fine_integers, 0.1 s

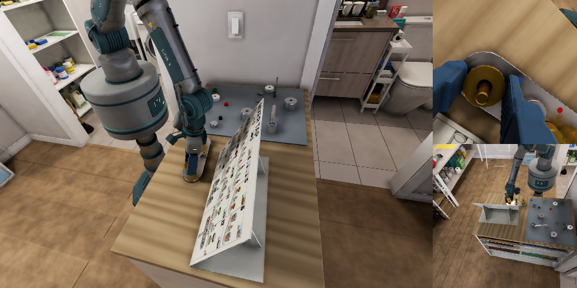R 436 -318 53, -23 -5 -97, -42 91 5, 44. Base. Camera 694 -761 615, -23 68 -70, 97 25 -8
43587,-31791,5330,6299,-28330,38,4358,0,0,0

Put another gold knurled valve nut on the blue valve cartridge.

44001,-31664,5288,3932,-28751,-268,3585,1,1,1
